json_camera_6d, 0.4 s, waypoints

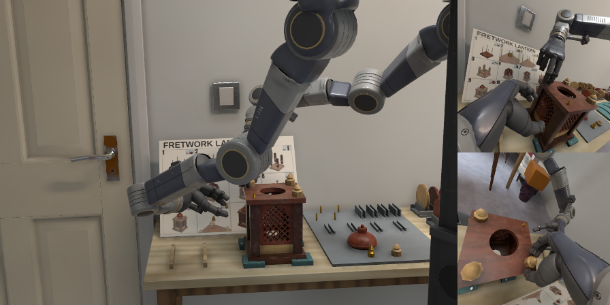R 58 76 1513, 3 98 21, -52 19 -83, 34, tips 15 22 124, 23 71 125, 6 71 125, -10 40 66, -22 39 60. L -15 138 1430, 87 43 23, 4 42 -91, 51, tips 15 -14 125, 24 -80 126, 6 -80 126, -10 -40 66, -21 -39 59. Base. Camera 581, -3 -98 -21
{"right": {"position": [0.058, 0.076, 1.513], "rotation": [0.852, 0.086, -0.516, -0.523, 0.191, -0.831], "gripper": 0.034, "thumb": [0.015, 0.022, 0.124], "index": [0.023, 0.071, 0.125], "middle": [0.006, 0.071, 0.125], "ring": [-0.010, 0.040, 0.066], "little": [-0.022, 0.039, 0.060]}, "left": {"position": [-0.015, 0.138, 1.430], "rotation": [0.485, -0.801, -0.350, 0.035, 0.418, -0.908], "gripper": 0.051, "thumb": [0.015, -0.014, 0.125], "index": [0.024, -0.080, 0.126], "middle": [0.006, -0.080, 0.126], "ring": [-0.010, -0.040, 0.066], "little": [-0.021, -0.039, 0.059]}, "base": [0.000, 0.000, 0.000]}

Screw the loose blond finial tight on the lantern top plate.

{"right": {"position": [0.059, 0.075, 1.513], "rotation": [0.853, 0.084, -0.515, -0.521, 0.191, -0.832], "gripper": 0.027, "thumb": [0.015, 0.027, 0.124], "index": [0.023, 0.066, 0.125], "middle": [0.006, 0.066, 0.125], "ring": [-0.010, 0.040, 0.065], "little": [-0.021, 0.039, 0.060]}, "left": {"position": [-0.015, 0.138, 1.430], "rotation": [0.485, -0.801, -0.350, 0.035, 0.418, -0.908], "gripper": 0.051, "thumb": [0.015, -0.014, 0.125], "index": [0.024, -0.080, 0.126], "middle": [0.006, -0.080, 0.126], "ring": [-0.010, -0.040, 0.066], "little": [-0.021, -0.039, 0.059]}, "base": [0.000, 0.000, 0.000]}
